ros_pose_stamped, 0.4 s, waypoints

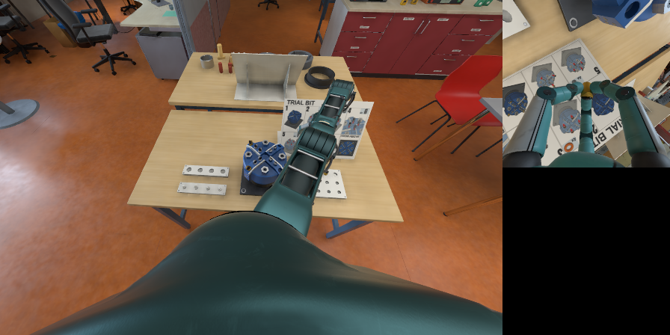R 616 -299 209, 44 32 -84, 73 42 54, 14, tips 0 -14 152, 14 8 152, -13 8 152. Camera 99 -7 774, 52 -5 -85, -9 -100 0
pose: {position: {x: 0.6157, y: -0.2986, z: 0.2090}, orientation: {x: 0.475, y: 0.834, z: 0.256, w: 0.116}}
gripper: {position: 0.0135}
thumb: {thumb_x: 0.0000, thumb_y: -0.0143, thumb_z: 0.1522}
index: {index_x: 0.0135, index_y: 0.0078, index_z: 0.1520}
middle: {middle_x: -0.0133, middle_y: 0.0077, middle_z: 0.1518}

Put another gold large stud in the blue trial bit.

pose: {position: {x: 0.6078, y: -0.2649, z: 0.2262}, orientation: {x: 0.255, y: 0.937, z: 0.233, w: 0.049}}
gripper: {position: 0.0000}
thumb: {thumb_x: 0.0000, thumb_y: -0.0051, thumb_z: 0.1480}
index: {index_x: -0.0006, index_y: 0.0017, index_z: 0.1441}
middle: {middle_x: 0.0006, middle_y: 0.0007, middle_z: 0.1439}
